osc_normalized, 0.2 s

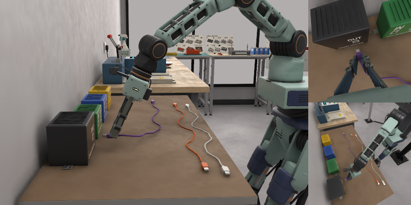R 690 308 930, 42 1 -91, 4 -100 0, 16. Base. Camera 607 1280 1244, -4 -97 -23, -100 4 0

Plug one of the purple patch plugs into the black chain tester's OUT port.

[0.072, 0.001, -0.008, 0.008, -0.007, -0.042, 1.00, 0.000, 0.000, 0.000]
